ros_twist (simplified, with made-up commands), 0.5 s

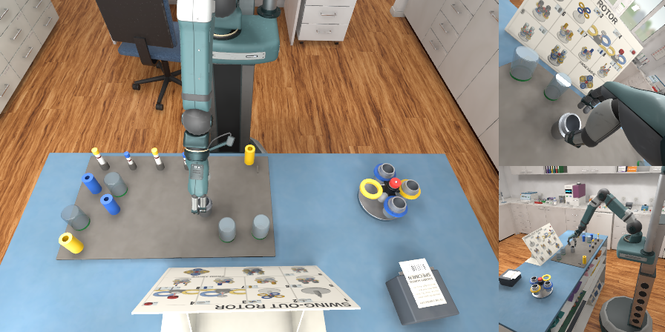R 632 -41 97, 0 0 -100, 100 -10 0, 51, tips 15 14 125, 22 80 126, 4 80 125. Base. Camera 1039 51 862, -56 5 -83, 2 100 4

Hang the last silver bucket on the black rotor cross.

twist: {linear: {x: 0.000, y: 0.000, z: -0.044}, angular: {x: 0.00, y: 0.00, z: 0.00}}
gripper: {position: 0.052}
thumb: {thumb_x: 0.000, thumb_y: 0.000, thumb_z: 0.000}
index: {index_x: 0.000, index_y: 0.000, index_z: 0.000}
middle: {middle_x: 0.000, middle_y: 0.000, middle_z: 0.000}
cmd_vel: {linear: {x: 0.000, y: 0.000}, angular: {z: 0.000}}
